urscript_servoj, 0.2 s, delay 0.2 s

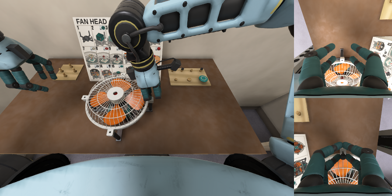R joints 130 12 -104 107 -54 92 87, 332 -25 148, -1 -26 -97, -100 2 0, 0, tips 19 -7 128, 19 5 128, -19 13 131, -19 -13 131. L joints 136 83 -104 119 -69 114 39, 345 350 196, 0 0 -100, 100 -3 0, 36, tips 19 26 131, 19 -26 131, -19 -26 131, -19 26 131. Torso joints 577. Base. Head 0 57. Camera 122 2 444, 54 0 -84, 0 -100 0
servoj([2.2688, 0.2086, -1.8136, 1.8645, -0.9407, 1.5970, 1.5148]) # right
rq_move(255) # right
set_thumb([0.019, -0.007, 0.128]) # right
set_index([0.019, 0.005, 0.128]) # right
set_middle([-0.019, 0.013, 0.131]) # right
set_ring([-0.019, -0.013, 0.131]) # right
servoj([2.3664, 1.4510, -1.8144, 2.0856, -1.2022, 1.9941, 0.6765]) # left
rq_move(172) # left
set_thumb([0.019, 0.026, 0.131]) # left
set_index([0.019, -0.026, 0.131]) # left
set_middle([-0.019, -0.026, 0.131]) # left
set_ring([-0.019, 0.026, 0.131]) # left
set_torso([0.577])
set_base([0.000, 0.000, 0.0000])
set_head([0.0010, 0.9996])

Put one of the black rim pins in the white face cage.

servoj([2.2651, 0.2017, -1.8201, 1.8624, -0.9427, 1.6008, 1.5146]) # right
set_thumb([0.019, -0.004, 0.127]) # right
set_index([0.019, -0.001, 0.125]) # right
set_middle([-0.019, -0.001, 0.124]) # right
set_ring([-0.019, 0.002, 0.124]) # right
servoj([2.3665, 1.4519, -1.8144, 2.0856, -1.2026, 1.9941, 0.6756]) # left
set_base([0.000, 0.000, 0.0002])
